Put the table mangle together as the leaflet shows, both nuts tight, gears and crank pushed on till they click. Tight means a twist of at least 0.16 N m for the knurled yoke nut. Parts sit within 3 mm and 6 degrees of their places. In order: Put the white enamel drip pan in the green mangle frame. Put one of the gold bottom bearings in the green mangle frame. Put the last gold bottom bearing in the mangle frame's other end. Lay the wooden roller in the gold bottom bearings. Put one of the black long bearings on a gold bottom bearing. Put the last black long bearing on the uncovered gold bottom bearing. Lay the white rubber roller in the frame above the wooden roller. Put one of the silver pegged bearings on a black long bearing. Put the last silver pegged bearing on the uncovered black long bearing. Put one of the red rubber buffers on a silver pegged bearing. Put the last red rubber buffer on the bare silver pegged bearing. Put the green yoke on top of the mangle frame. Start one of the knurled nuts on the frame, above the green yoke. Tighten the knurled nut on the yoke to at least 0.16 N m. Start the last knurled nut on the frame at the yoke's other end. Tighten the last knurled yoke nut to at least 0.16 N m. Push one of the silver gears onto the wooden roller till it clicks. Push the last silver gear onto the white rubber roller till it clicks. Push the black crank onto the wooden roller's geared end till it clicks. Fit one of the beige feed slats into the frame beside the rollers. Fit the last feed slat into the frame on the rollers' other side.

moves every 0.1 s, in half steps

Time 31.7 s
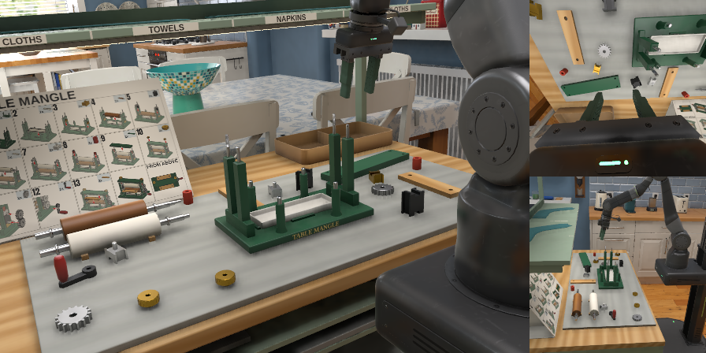C519 R549542501489597520413501451054e559430414

R538524540510534503496
R538526540510534503500
R536526536510534503500
R533524533508530504500
R527522527507526502500
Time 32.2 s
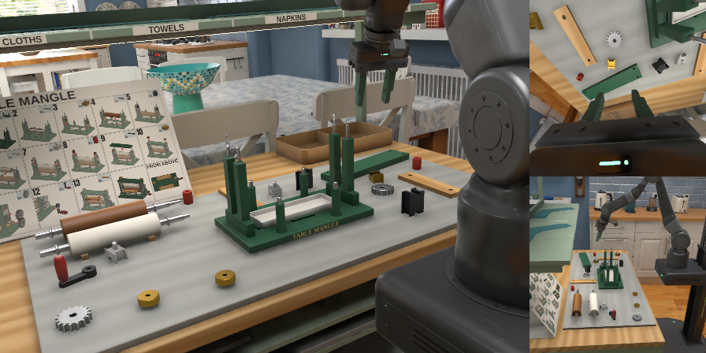C519 R559549511494595530402500480050e560434423

R519516518504518501500
R512510510504510501503
R506504504502506499500
hold
hold
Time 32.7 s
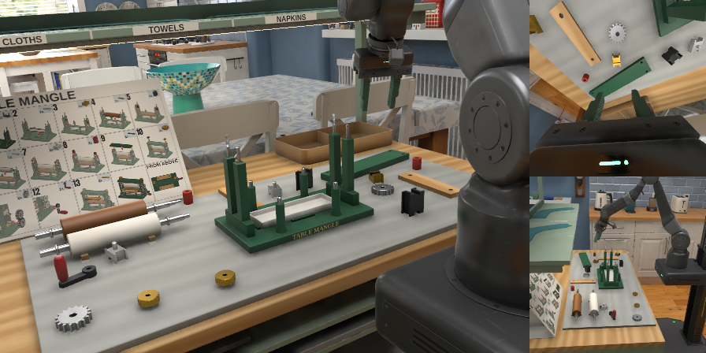C519 R562552515497595533401500490050e561436426

R499498498502500499503
R499498498502500499495
hold
hold
hold
R501506497e502508499
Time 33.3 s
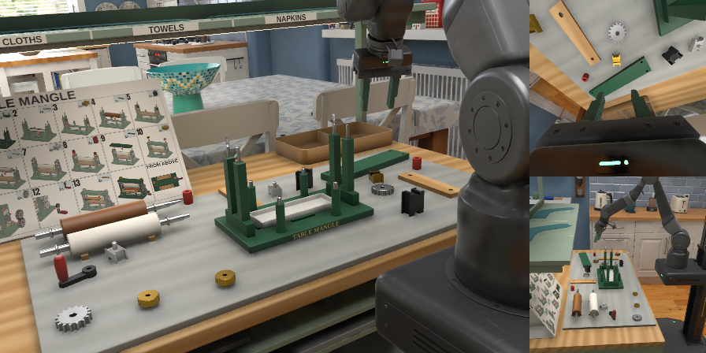C519 R562552515497594533401501490048e560436426

R501520497e502522499
R501536497e501536502
R499548498e500544506
R499548498e499544504
R499544496e501542502
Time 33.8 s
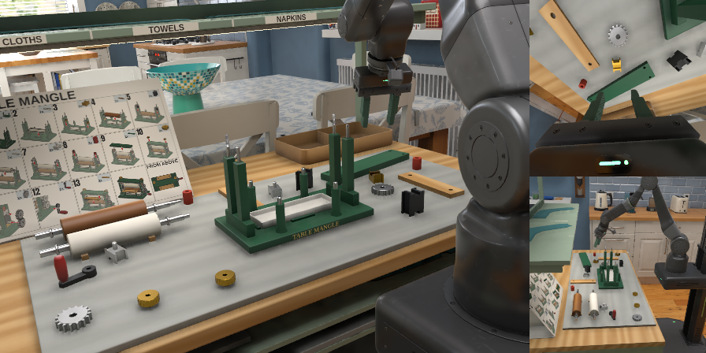C519 R562562515497594533401501490048e560445427

R501538496e502540499
R501538497e502540499
R499536498e502540499
R499538498e500540500
R499536498e502540499
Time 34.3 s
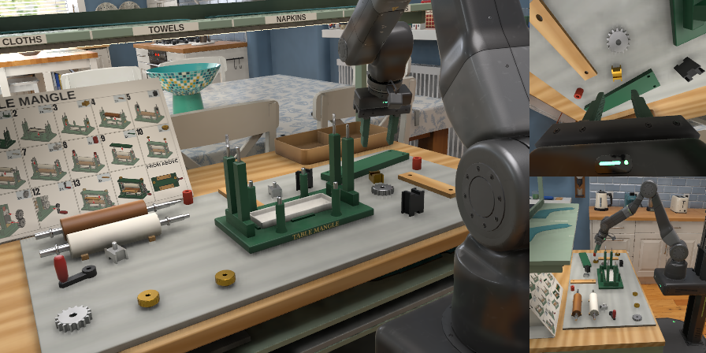C519 R562573515497594533401501490048e560456427

R501526497e502536493
Re504520492
hold
R499498498
hold
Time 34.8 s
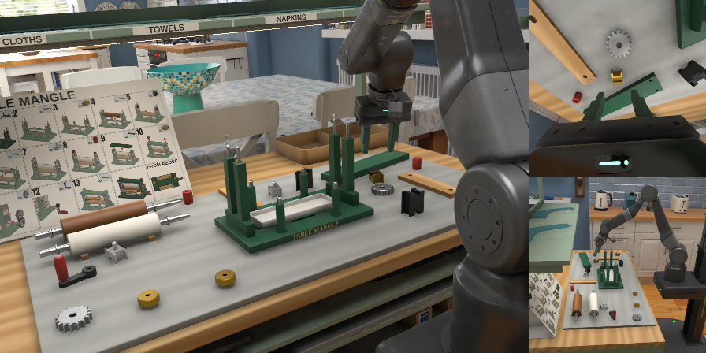C519 R562576515497594533401501490048e561461425

hold
R499506498
R501516497501500502496
R501530496
R502538493
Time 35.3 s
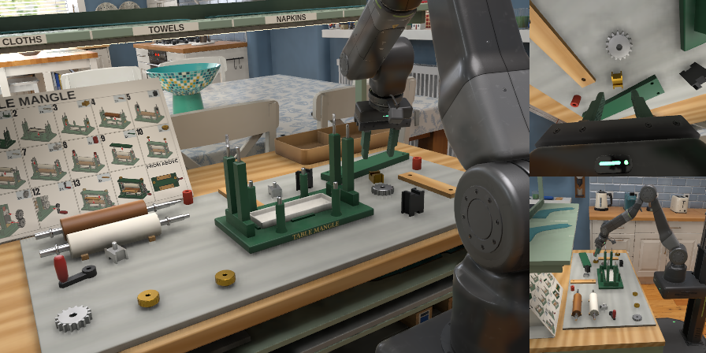C519 R562580514497594533401500490048e560462428

R500544494
R501542496
R499534496500500500497
R499524498
R499514498
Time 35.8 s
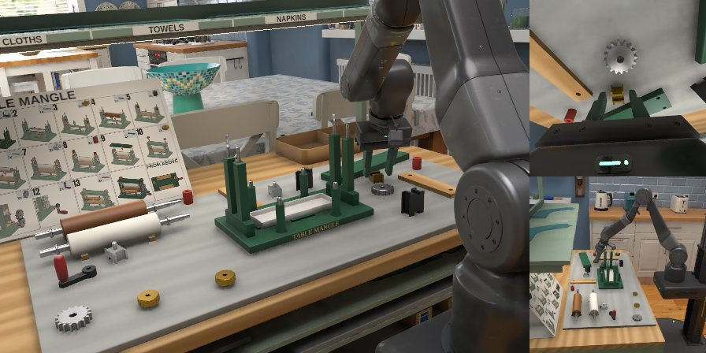C519 R562590514497594533401500490041e559466433

R499508498
hold
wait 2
R499498498500500500492
hold
hold
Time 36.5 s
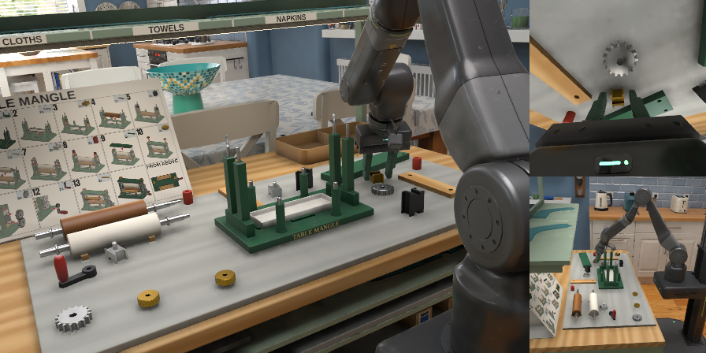C519 R562592514497594533401500490035e559466434

hold
R501498497500500500492
hold
R499498498500500500492
hold
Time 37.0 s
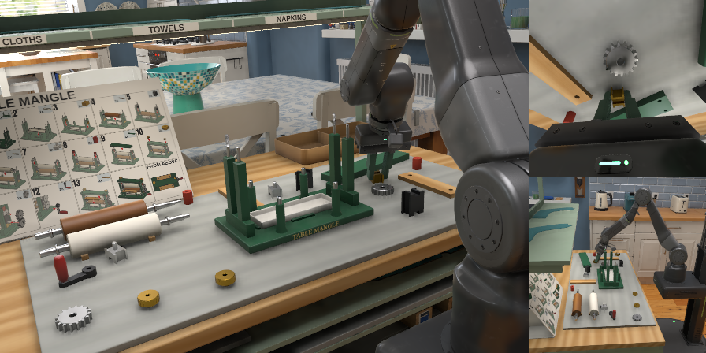C519 R562592514497594533401500490023e559466434

hold
hold
R501498497500500500492
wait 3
R499488498
R499474498
R499454498
R499438498500498500500
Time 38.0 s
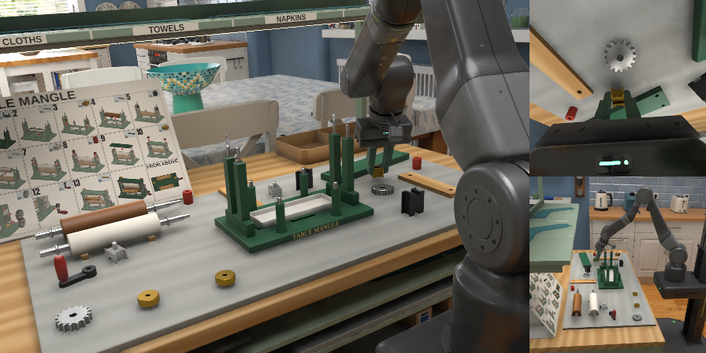C519 R562587514497594533401500490022e560464431

R497422492500496500500
R495414485500494500500
R490412478500490500500
R488412472500488500500
R487410471500486500500
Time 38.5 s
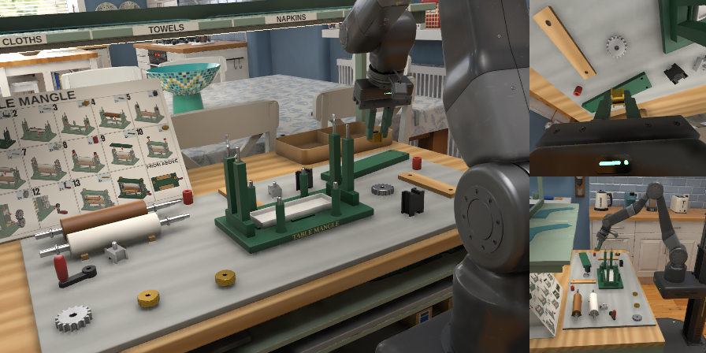C519 R560564510494594533402500483022e562455415

R487410469500486500500
R483420470500486500500
R476432468500486500500
R470448458500484500500
R464462447500484500500
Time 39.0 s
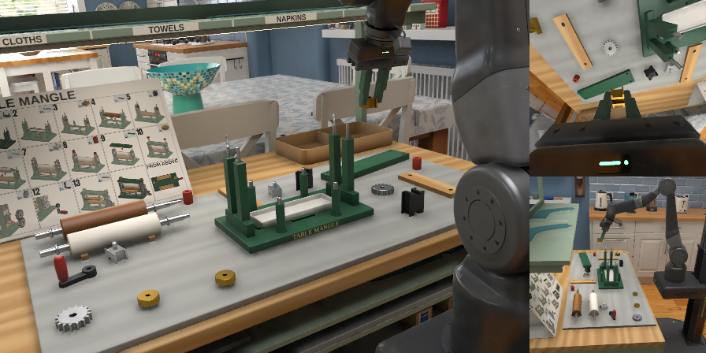C519 R555545501490594532405500469022e564449399

R462474441500484500500
R459484440500482500500
R458488443500484500500
R461490444498486501500
R464494453498488501500
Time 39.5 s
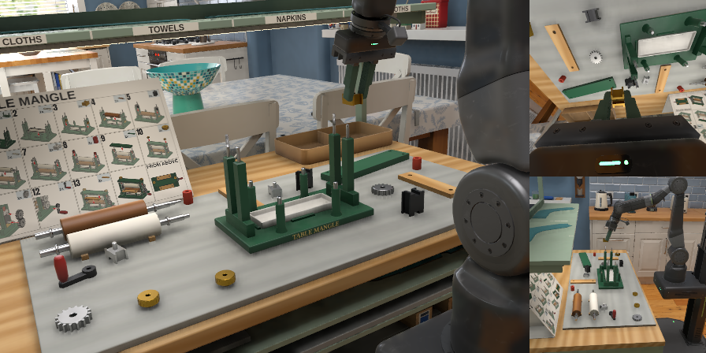C519 R544540486486594530410501456022e566446385

R468500465500492500500
R476510475500496500500
R485516482
R491522488
R495524493
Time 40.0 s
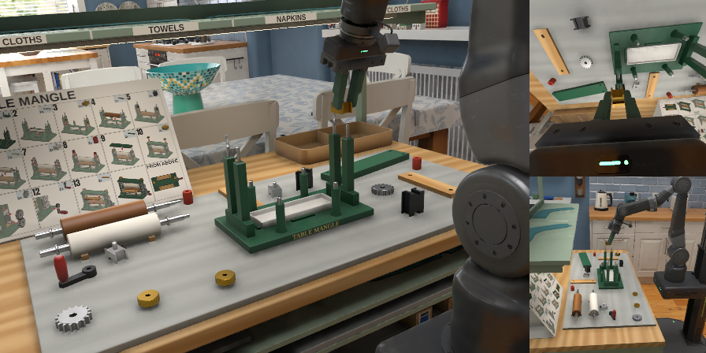C519 R538544479485594529412500452022e566446382

R496528495
R497528497
R499526498
R502522499
R502516499
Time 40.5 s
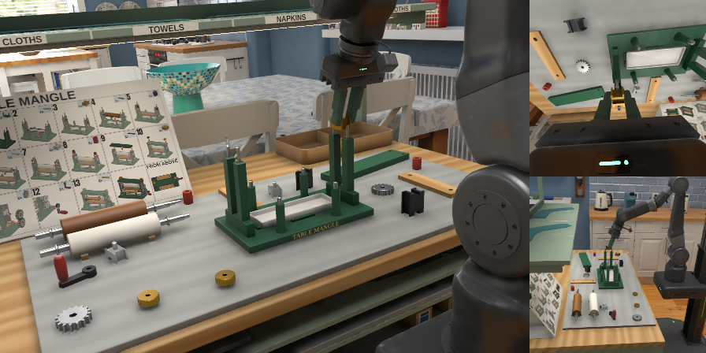C519 R538551479485595529412500452022e564447386

R499510498
hold
hold
hold
R501500497
hold
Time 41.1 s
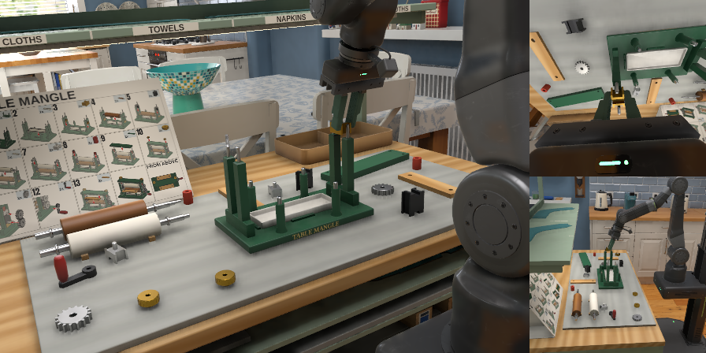C519 R538553478485595529412500452022e564447386

R504502499
R502504499
R500506500
R500506500
R500506500
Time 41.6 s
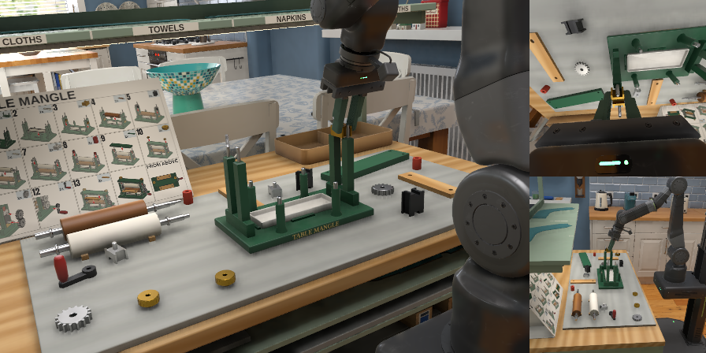C519 R538554479485595529412500452022e563447387

R499506498
R499504498
R500506500
R500506500
R500506500
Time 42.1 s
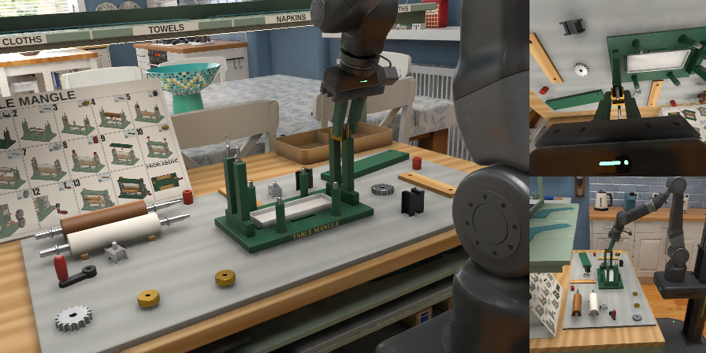C519 R538556479485595529412500452022e563447388

R502508499
R502508499
R502510499
R502510499
R500510500
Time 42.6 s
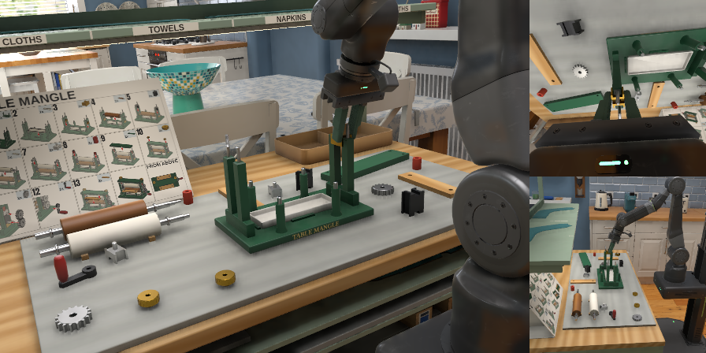C519 R538559479484595529412500452022e562447390

R500510500
R500510500
R500510500
R500510500
R500510500
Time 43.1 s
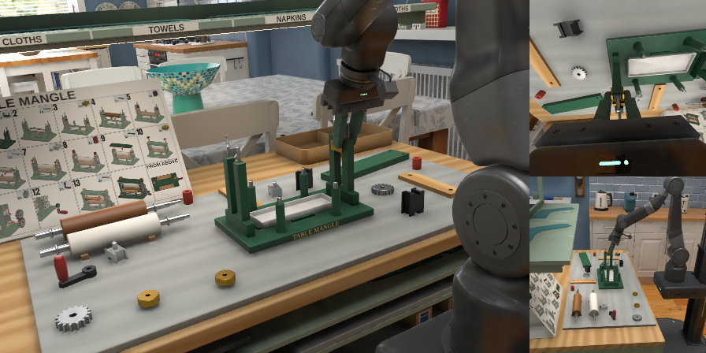C519 R538562479485595529412500452022e561448392

R500510500
R500510500
R500510500
R502510499
R501510497
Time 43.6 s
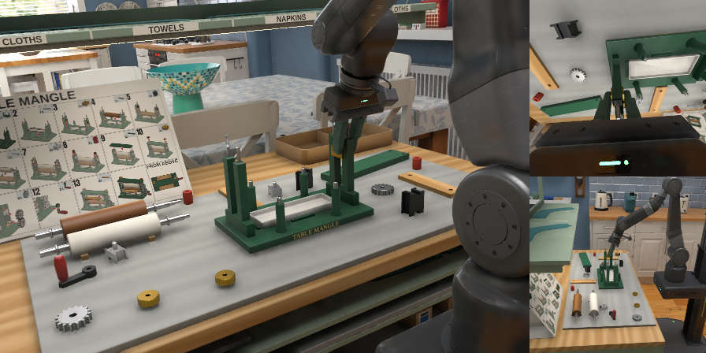C519 R538565479484594529412500452022e561448393

R501510497
R502510499
R500510500
R500510500
R500510500
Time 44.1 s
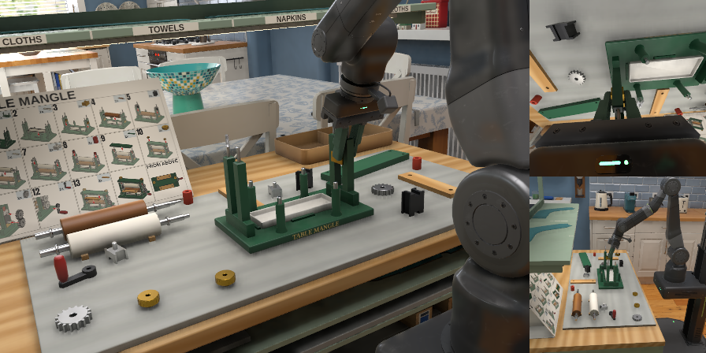C519 R538568479485594529412500452022e560449395

R502510499
R502510499
R500510500
R500510500
R500510500
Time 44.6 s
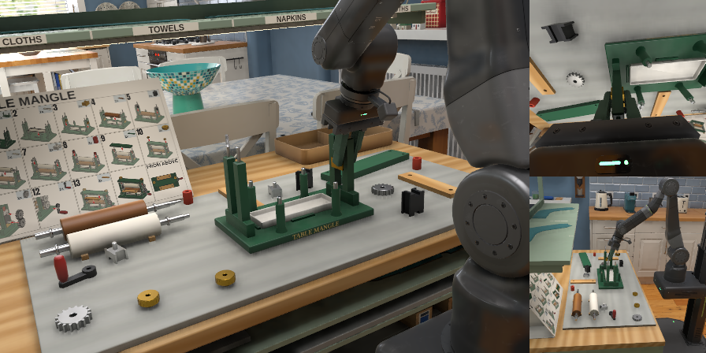C519 R538571479485594529412500452022e559449398

R500508500
hold
hold
hold
R500500500500500500515
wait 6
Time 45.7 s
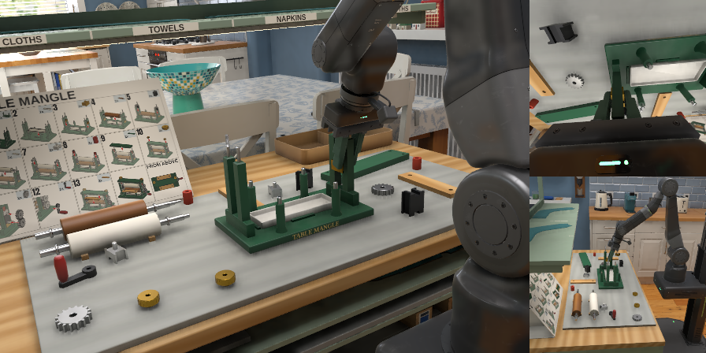C519 R538572479485595529412500452022e558450399

hold
hold
hold
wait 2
R502494495
R504486492
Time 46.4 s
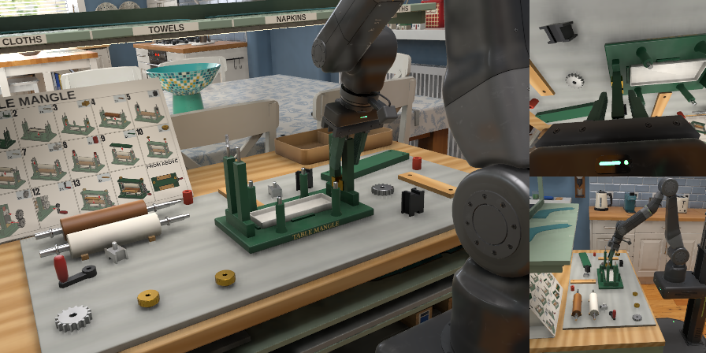C519 R538571479485595529412500452037e558450398

R508476487
R510468481500500500505
R516460473
R521458465
R527460463
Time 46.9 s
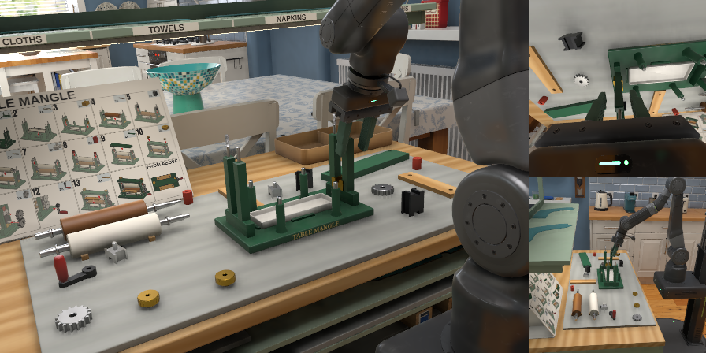C519 R541562473485594529412500452042e564447387

R535466466500502500500
R551476482500506500500
R567488497500510500500
R581500511500512500500
R588508519500514500504
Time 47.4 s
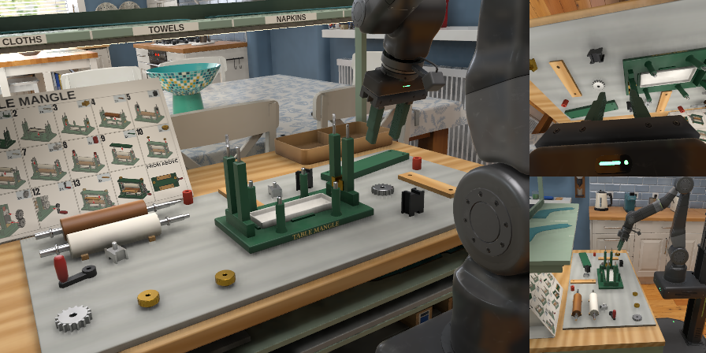C519 R557557469486594530409500458042e569446379

R589510523500516500500
R590510525502516499500
R589514527501514497500
R589520527499514498500
R583528530499514498500
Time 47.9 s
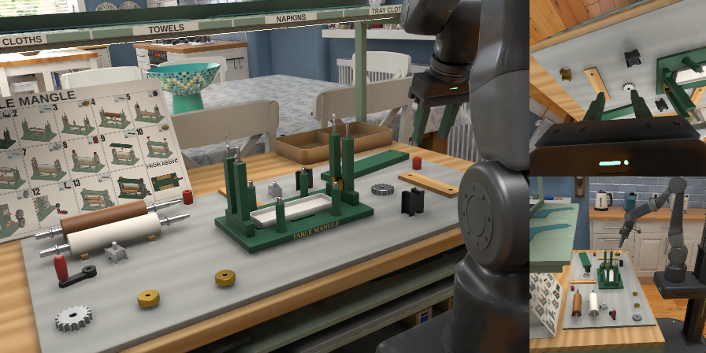C519 R581561476490594532404500470046e571447388

R577532532502514499500
R574536533502514499500
R576536534499514498503
R574538535499514498500
R572538534499514498500
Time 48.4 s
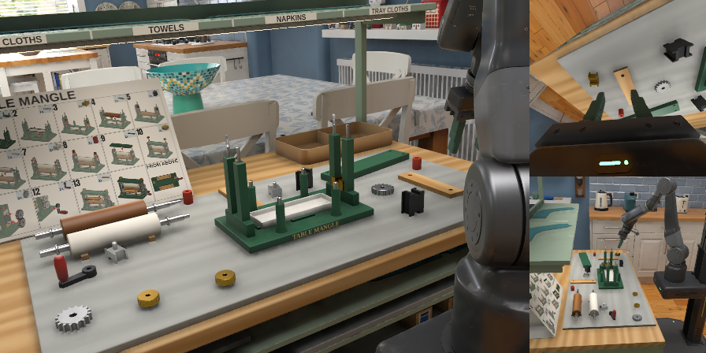C519 R601571485494594533401500483049e577451405

R566532529502512499496
R557526522502510499500
R540518515
R524512508499504498506
R511504502
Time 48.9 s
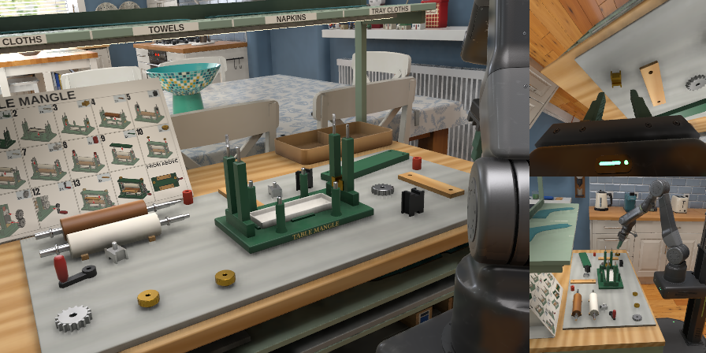C519 R615578491497594533400500490045e584456416

hold
hold
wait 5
R496500499
hold
hold
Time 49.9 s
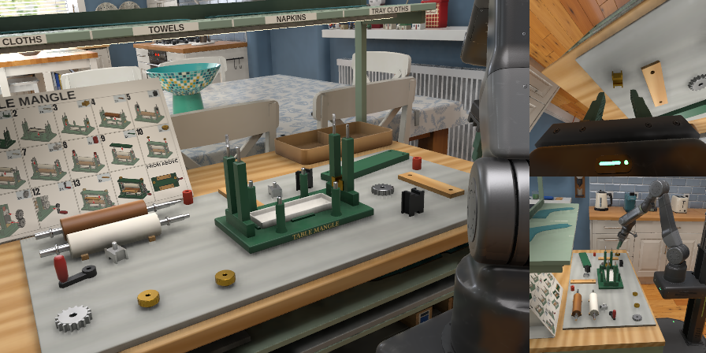C519 R615578491497594533400500491045e584456416

hold
R499504496
R498512494500502500503
R498526494
R498534494502502499496
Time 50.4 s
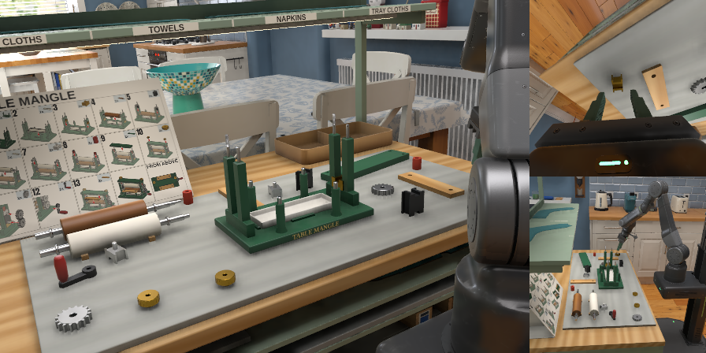C519 R615582491498594533400500492045e584457418

R500538494502504499500
R501534496500504500493
R499528498
R499520498
R497512499
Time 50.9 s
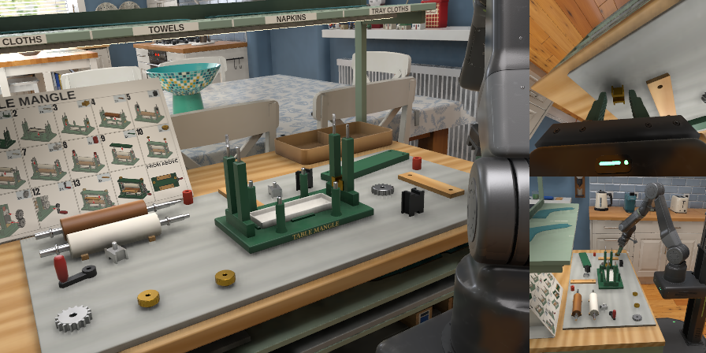C519 R615590490498594533400500494040e586460423

R497506499
R499502498
hold
hold
hold
R499498498500500500492
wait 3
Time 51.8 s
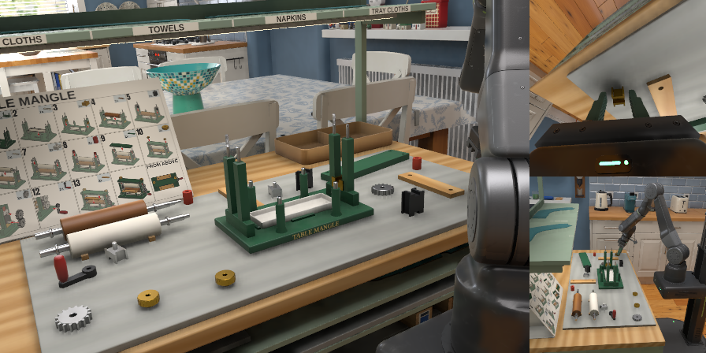C519 R615591490498594533400500494032e586461424

R497500499502500499492
hold
R499498498500500500492
hold
hold
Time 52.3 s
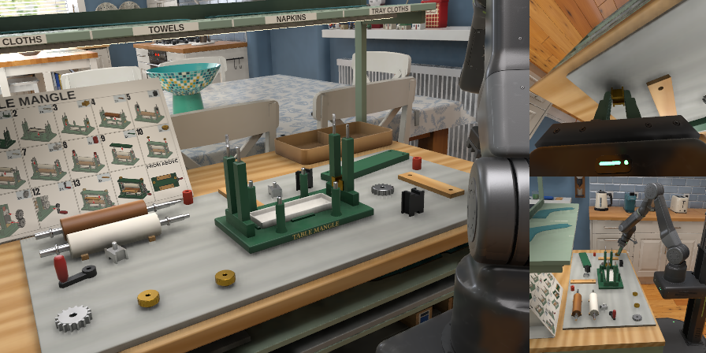C519 R615591490498594533400500494022e586461424

hold
R499498498500500500492
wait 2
R497490499
R497478499
R496458499
R492442496500498500500
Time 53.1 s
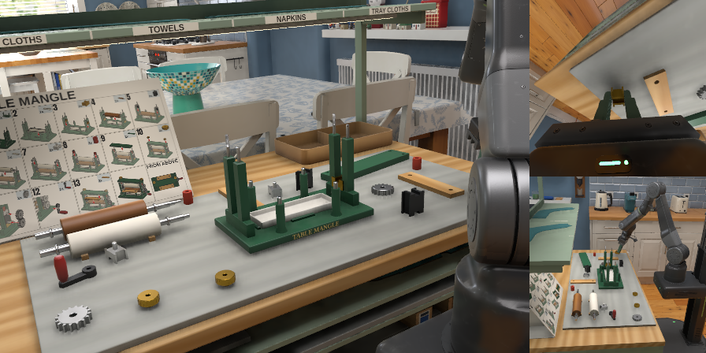C519 R614585490498594533400500494022e585459421

R483430489500496500500
R474426480500494500500
R458426473500490500500
R448428468500488500500
R443430465500488500500
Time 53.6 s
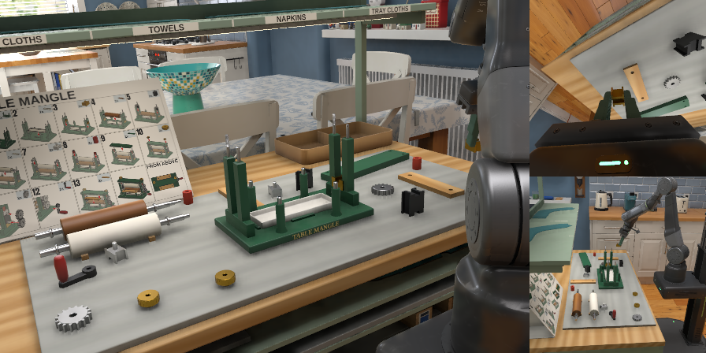C519 R604565484496594533401501486022e578450403

R443430465500488500500
R442436464498488501500
R441442460499488503500
R437450461501488502500
R431458461500488500500
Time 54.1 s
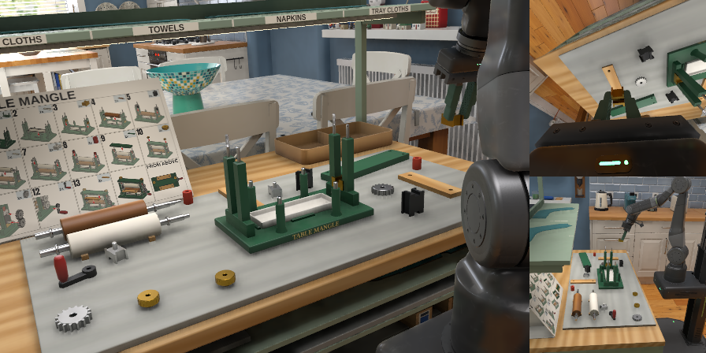C519 R588550474492594532403500475022e572446382

R425470463500488500500
R421478465501490502500
R419484463500490500500
R416484462500490500500
R417480460499492503500
